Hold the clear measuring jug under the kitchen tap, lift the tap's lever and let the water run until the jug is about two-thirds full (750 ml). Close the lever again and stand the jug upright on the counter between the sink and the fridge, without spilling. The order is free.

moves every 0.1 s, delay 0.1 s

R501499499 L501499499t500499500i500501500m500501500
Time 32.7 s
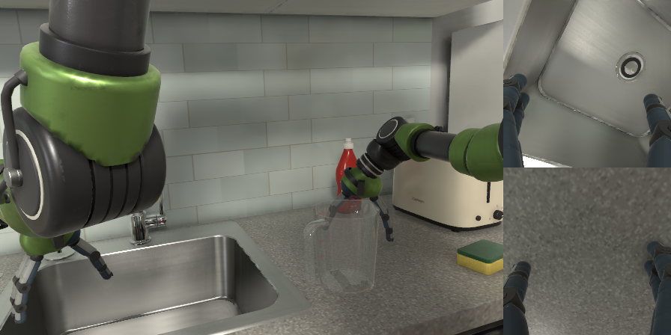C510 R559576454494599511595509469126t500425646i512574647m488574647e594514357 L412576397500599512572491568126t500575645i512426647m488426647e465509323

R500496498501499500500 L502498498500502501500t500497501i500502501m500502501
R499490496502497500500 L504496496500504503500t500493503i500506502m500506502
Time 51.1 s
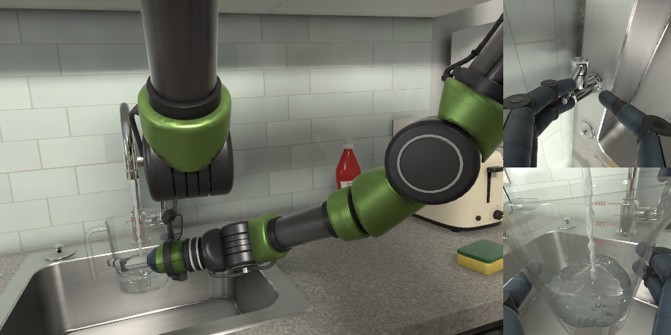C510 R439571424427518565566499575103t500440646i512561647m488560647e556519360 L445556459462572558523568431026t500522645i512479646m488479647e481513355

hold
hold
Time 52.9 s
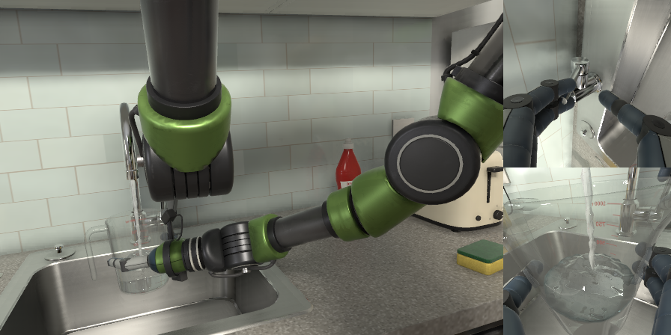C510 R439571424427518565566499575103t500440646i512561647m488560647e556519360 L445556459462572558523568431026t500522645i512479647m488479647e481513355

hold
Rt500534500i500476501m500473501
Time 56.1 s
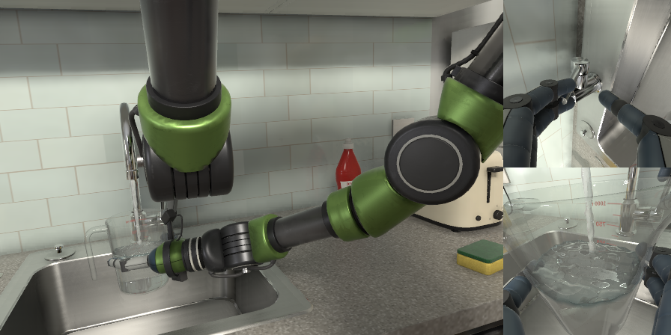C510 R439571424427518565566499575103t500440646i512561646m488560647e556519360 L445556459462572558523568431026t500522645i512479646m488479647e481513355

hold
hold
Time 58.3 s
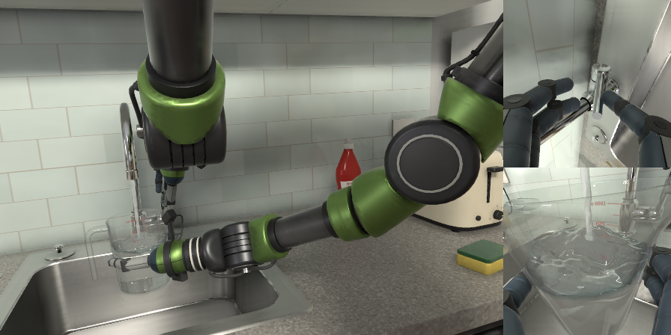C510 R440571424427518566567500575103t500440646i512561646m488560647e556519360 L442551471462573558523568430029t500527646i512477647m488484645e478502366

L492497522t500494499i500502500
L493499518t500493499m500497501
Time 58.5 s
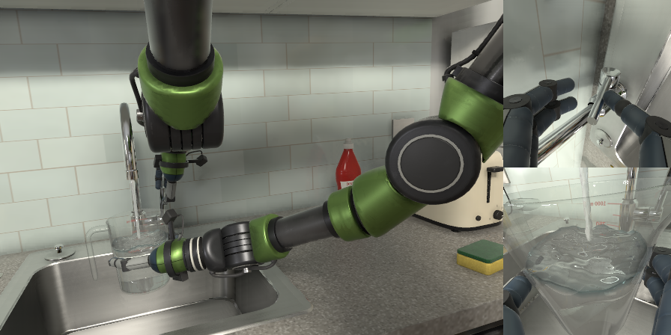C510 R440571424427518565566500575103t500440646i512561646m488560647e556518360 L441551475462573557523567430030t500527646i512478647m488480646e477498370

L494501514t500492499
L495501510
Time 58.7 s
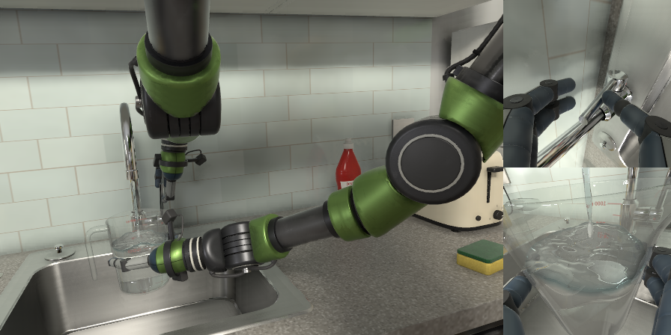C510 R440571424426518565566500575103t500440646i512561646m488560647e556518360 L440551477462573557523567430029t500525646i512479647m488480647e477496372

L496501506t500493499
hold
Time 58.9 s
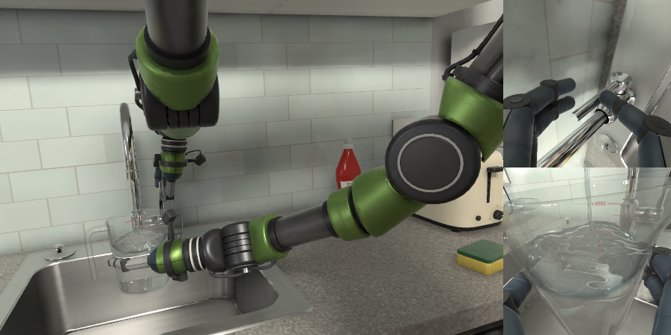C510 R440571424426518565566500575103t500440646i512561646m488560647e556518360 L440551478462573557523567430027t500523646i512479647m488479647e476493374

hold
hold
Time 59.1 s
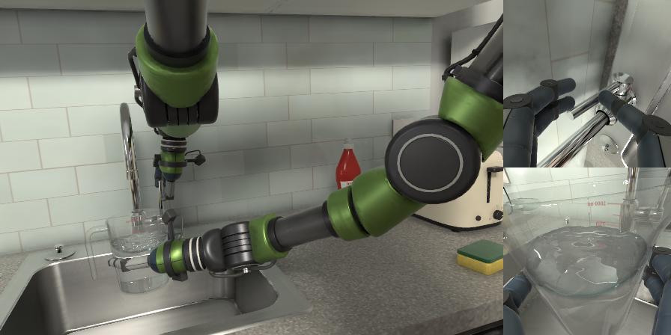C510 R440571424426518565566500575103t500440646i512561646m488560647e556518360 L440551479462573557523567430025t500521645i512479647m488479647e476492374

hold
L498498498t500499500i500497500m500497500
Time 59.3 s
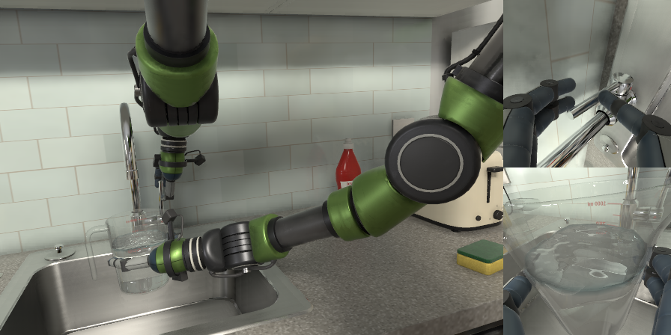C510 R440571424426518565566500575103t500440646i512561646m488560647e556518360 L440551479462573557523567430025t500521645i512479647m488479647e476492374

R502497499 L498496497t500501500i500496500m500496500
R506495501 L499492495t500507500i500492500m500492500
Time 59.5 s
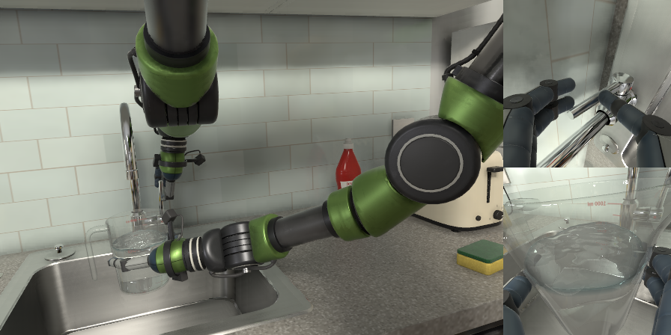C510 R440571424426518565566500575103t500440646i512561646m488560647e556518360 L439551479462572558523568430028t500522646i512477647m488477647e476493374

R513492502 L500487492t500504500i500498500m500497500
R525487504 L504480485501500501500t500510499i500493500m500493500
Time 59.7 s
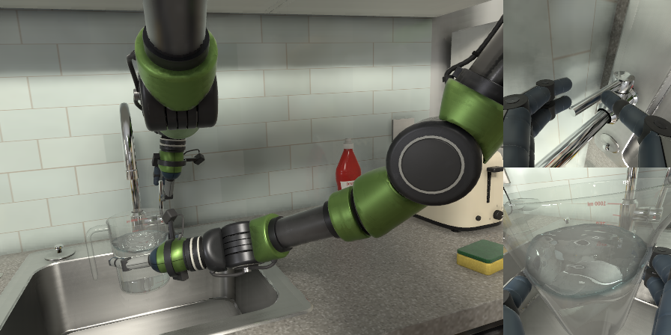C510 R440571424426518565566500575103t500440646i512561646m488560647e557519359 L439550478462572558523568430035t500526646i512474647m488474647e476493374

R536482506 L509475478502500502500t500507500
R547477508 L515473470504499503500
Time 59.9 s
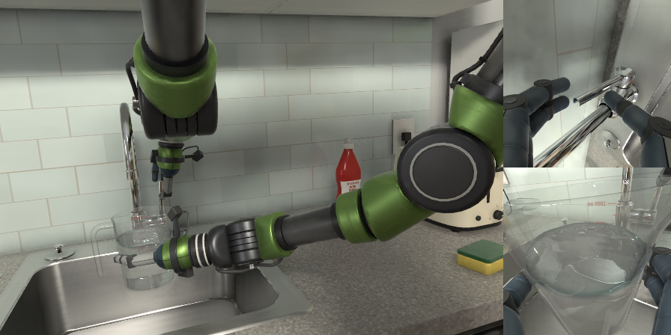C510 R443569425426518565566500575103t500440646i512561646m488560647e560521358 L439547476462572558523568431042t500530645i512471647m488471647e476496372

R553473509 L519473464505498504500m500497500
R557474510 L521475460506497504500t500501500i500499500
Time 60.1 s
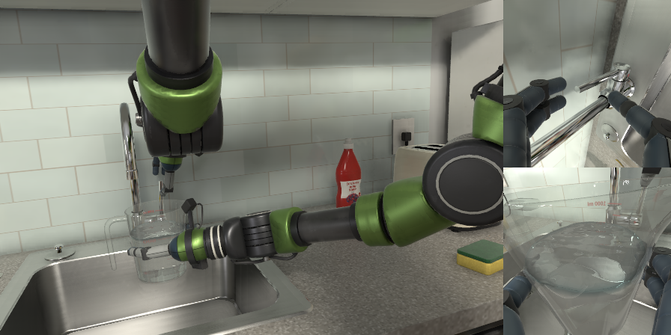C510 R451566427426518565566500575103t500440646i512561646m488560647e567524356 L441543472460570559522570432047t500533645i512468647m488468647e478501367

R559476510 L521476458506497504500m500499500
R562481511 L520478459506497504500
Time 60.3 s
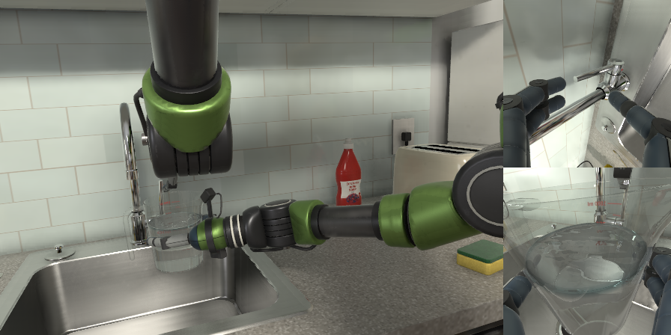C510 R462562429426518565566500575103t500440646i512561646m488560647e578529351 L446538464457566561521573435049t500534645i512468647m488467647e482510359

R563486513 L519479462506498504500i500499500
R565491513 L515482469505498504500
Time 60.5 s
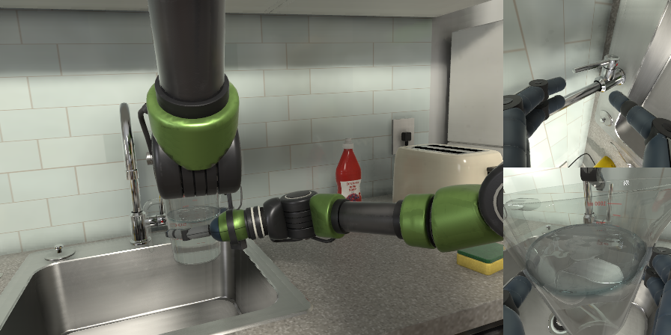C510 R470560431426518565566500575103t500440646i512561646m488560647e581529349 L448536459456564563521575437049t500534645i512468647m488467647e483513356

R566495512 L512486477
R567496512 L507491486
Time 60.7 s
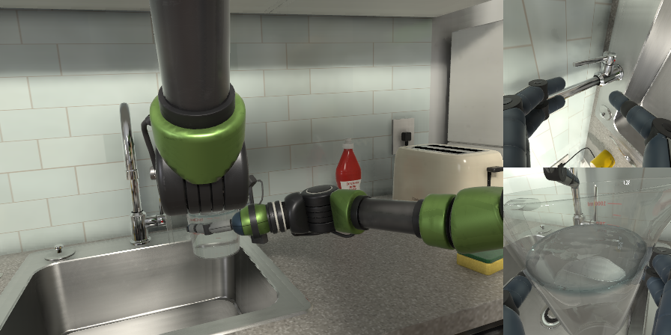C510 R480559434426518565566500575103t500440646i512561646m488560647e586531346 L451533455454562564519577440049t500534645i512467647m488467647e485516351

R568496513 L503496493501499501500
R568496513 L501498497
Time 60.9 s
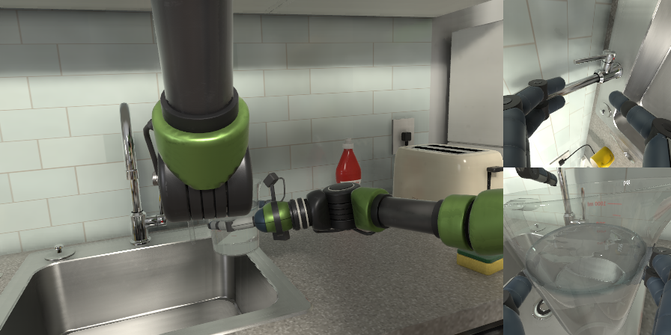C510 R491559436426518565566500575103t500440646i512561646m488560647e591531343 L452531453453561564519578440049t500534645i512467647m488467647e486518349

R568497513
R568498513
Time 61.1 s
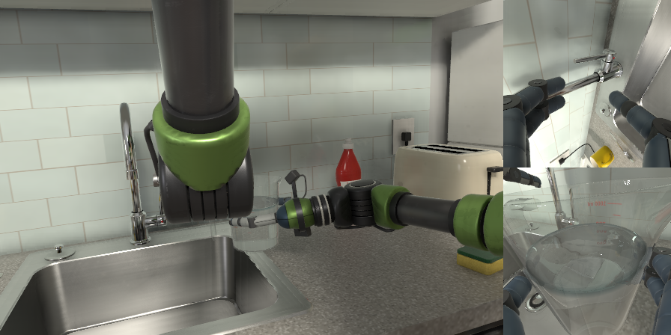C510 R501559439426518565566500575103t500440646i512561646m488560647e594532341 L452531453453560564519578441049t500534645i512467647m488467647e486518348

R568497514
R568497513
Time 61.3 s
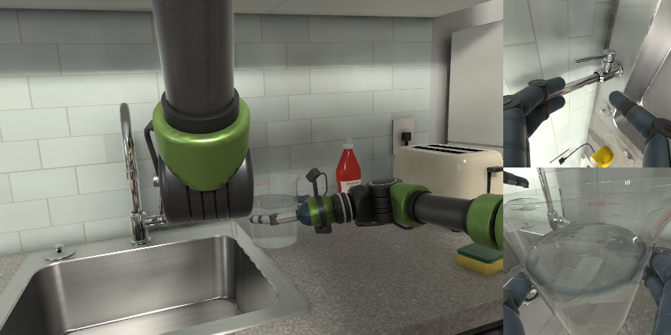C510 R512559441426518565566500575103t500440646i512561646m488560647e596532339 L452531453452560564519578441049t500534645i512467647m488467647e486518348

R567497513
R559502512
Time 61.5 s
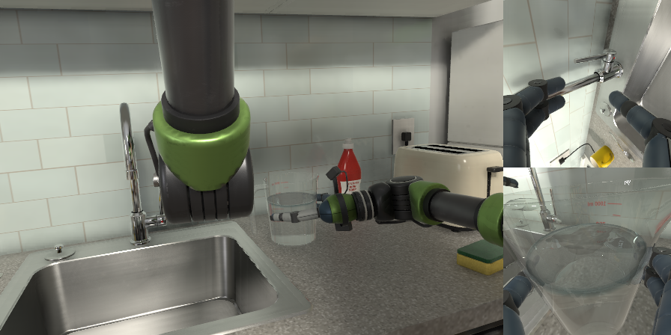C510 R523559444426518565566500575103t500440646i512561646m488560647e597532338 L452531453452560564519578441049t500534645i512467647m488467647e486518348

R549508510
R534514507 L500499498
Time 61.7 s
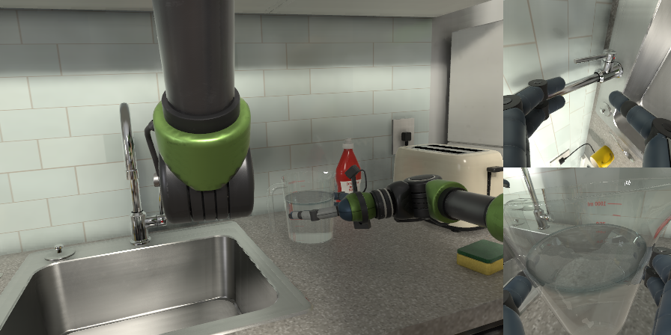C510 R534560447426518565566500575103t500440646i512561646m488560647e597532339 L452531453452560564519578441049t500534645i512467647m488467647e486518348

R522517504
R511515501
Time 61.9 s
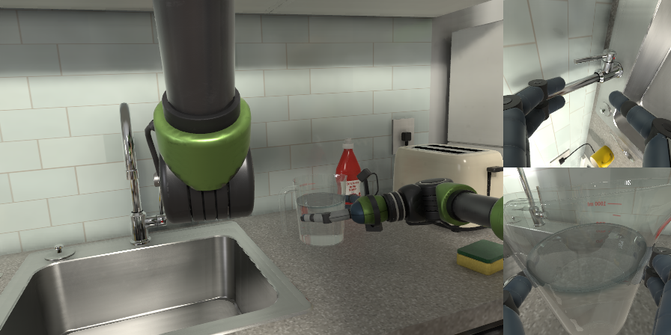C510 R538563448426518565566500575103t500440646i512561646m488560647e597532340 L452531453452560564519578441049t500534645i512467647m488467647e486518348

R505511500
R502505499
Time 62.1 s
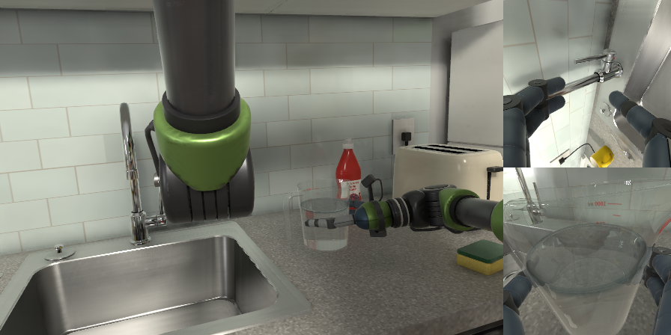C510 R540566448426518565566500575103t500440646i512561646m488560647e597532342 L452531453452560564519578441049t500534645i512467647m488467647e486518348

hold
hold
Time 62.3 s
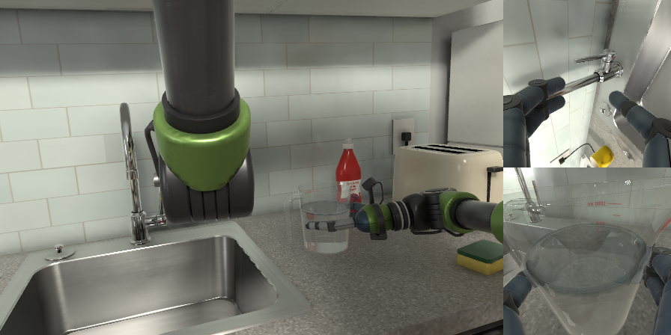C510 R540567448426518565566500575103t500440646i512561646m488560647e597532342 L452531453452560564519578441049t500534645i512467647m488467647e486518348

hold
hold
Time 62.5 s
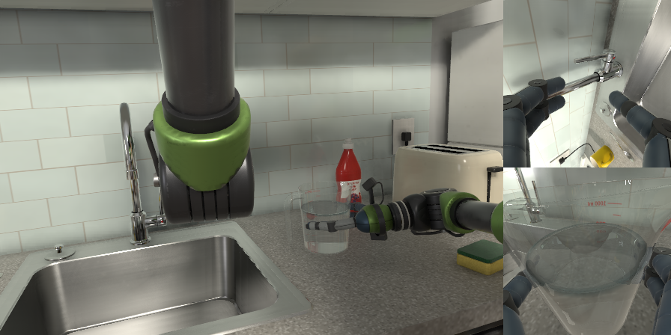C510 R540567448426518565566500575103t500440646i512561646m488560647e597532342 L452531453452560564519578441049t500534645i512467647m488467647e486518348

hold
R499499498 L499499499
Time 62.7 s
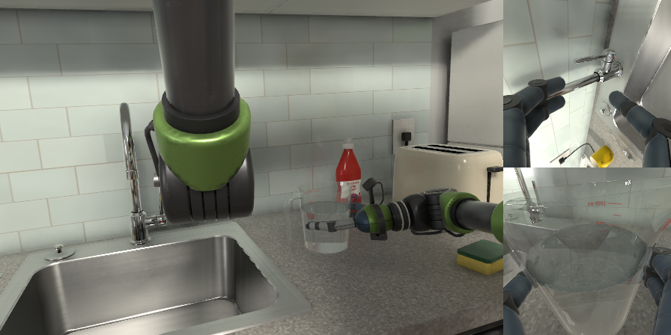C510 R540567448426518565566500575103t500440646i512561646m488560647e597532342 L452531453452560564519578441049t500534645i512467647m488467647e486518348

hold
hold
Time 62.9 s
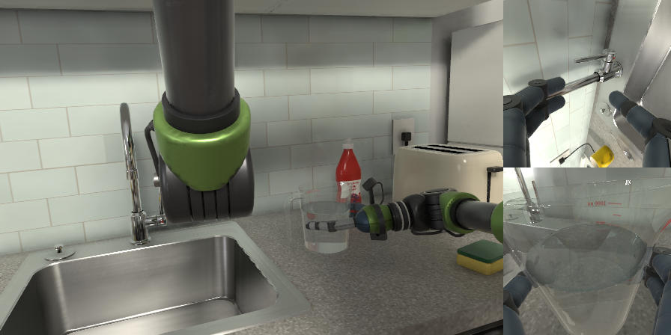C510 R540567448426518565566500575103t500440646i512561646m488560647e597532342 L452531453452560564519578441049t500534645i512467647m488467647e486518348

L499499498
hold
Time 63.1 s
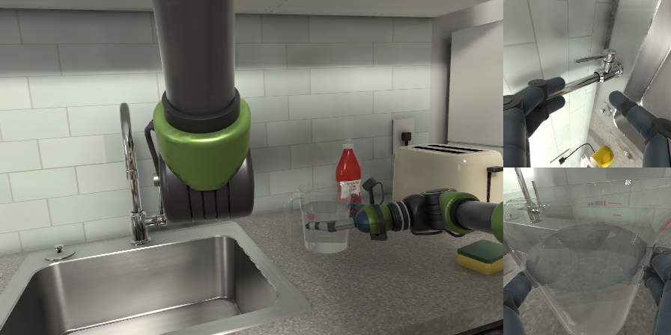C510 R540567448426518565566500575103t500440646i512562646m488560647e597532342 L452531453452560564519578441049t500534645i512467647m488467647e486518348

hold
R499500498t500517502i500488502m500486502
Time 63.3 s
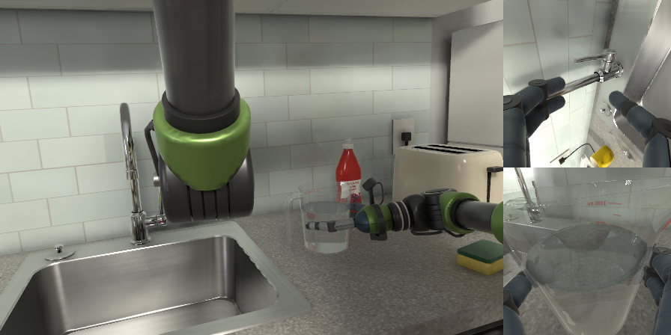C510 R540567448426518565566500575103t500440646i512562646m488560647e597532342 L452531453452560564519578441049t500534645i512467647m488467647e486518348

Rt500499500i500500501m500500501
R499499499t500498500i500501500m500501500
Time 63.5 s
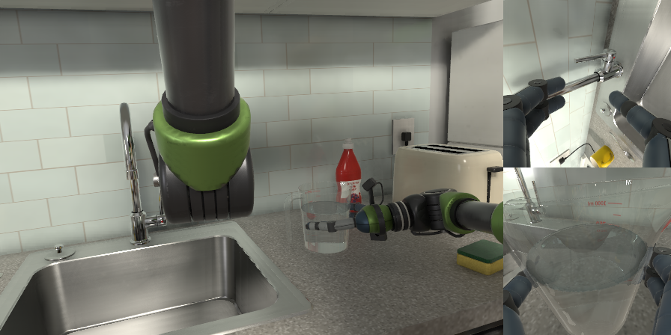C510 R540567448426517565566500575105t500440646i512563646m488561647e597532342 L452531453452560564519578441049t500534645i512467647m488467647e486518348

R501498499t500497500i500502500m500502500
R505498495t500497500i500502500m500503500
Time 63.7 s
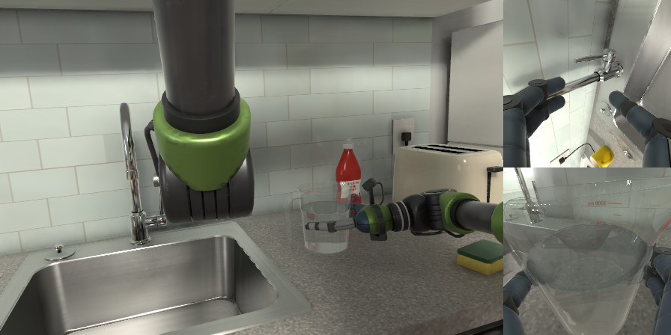C510 R540567448426518565566500575109t500438646i512564646m488562647e597532342 L452531452452560564519578441049t500534645i512467647m488467647e486518348

R510498490t500492500i500507500m500508500
R519498481t500491501i500509501m500510500
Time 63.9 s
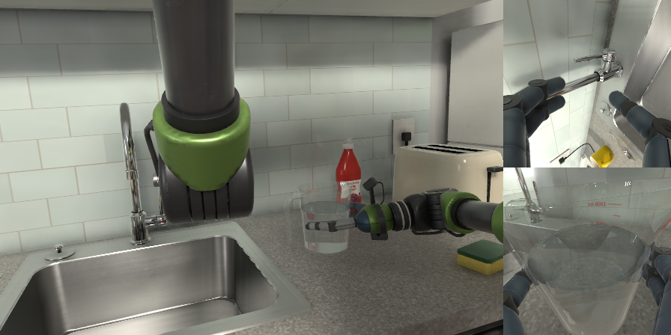C510 R541567448426518565566500575112t500436646i512566646m488564647e597532342 L452531452452560564519578441049t500534645i512467647m488467647e486518348

R527496473t500491500
R532492467
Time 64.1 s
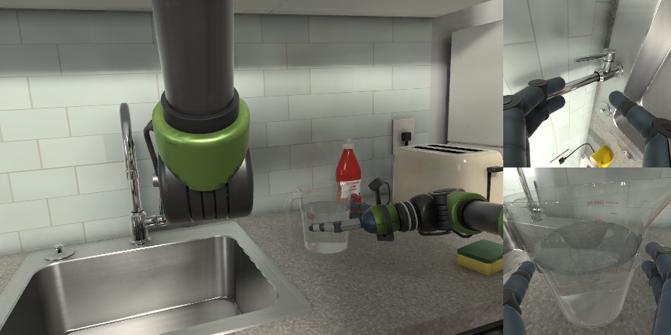C510 R544566445426518565566500575126t500429646i512573646m488572647e598532339 L452531452452560564519578441049t500534645i512467647m488467647e486518348

R534485465m500501500
R533476465t500499500
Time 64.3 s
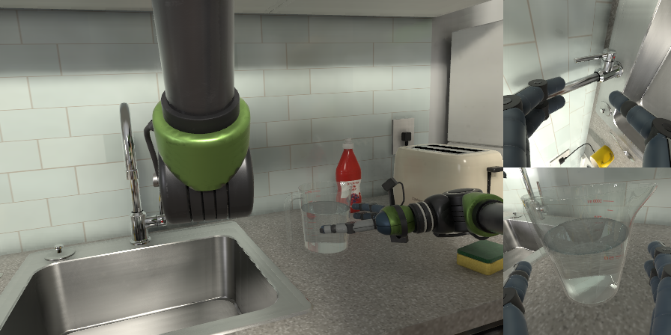C510 R551564439427518565566500575126t500426646i512575647m488574647e598532332 L452531452452560564519578441049t500534645i512467647m488467647e486518348

R531470468
R524471475
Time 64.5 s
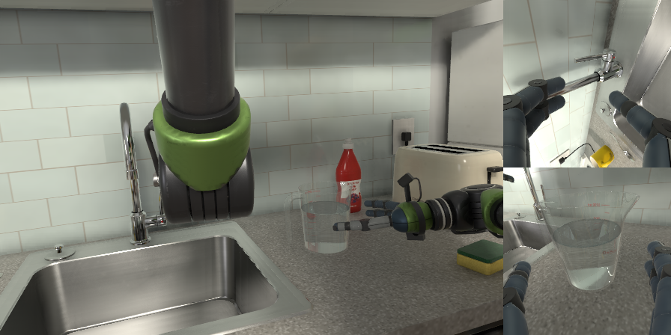C510 R555561435427518565566500575126t500425646i512574647m488574647e597532329 L452531452452560564519578441049t500534645i512467647m488467647e486518348

R517477482
R510486489
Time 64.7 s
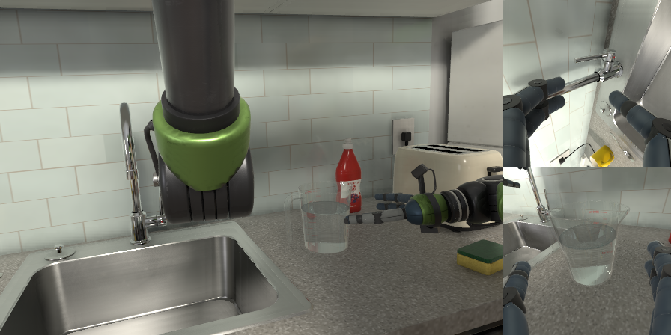C510 R559557431427518565566500575126t500425646i512574647m488574647e596532324 L452531452452560564519578441049t500534645i512467647m488467647e486518348

hold
hold
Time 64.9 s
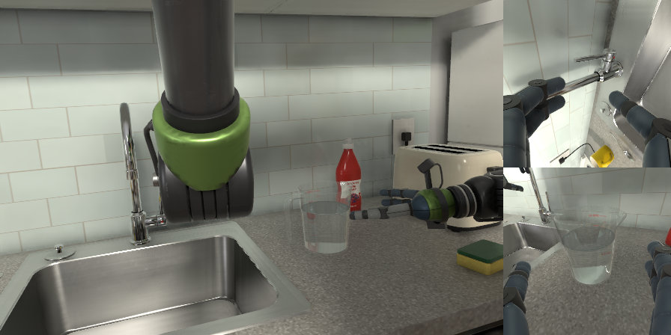C510 R561554429427518565566500575126t500425646i512574647m488574647e595532322 L452531452452560564519578441049t500534645i512467647m488467647e486518348

hold
hold
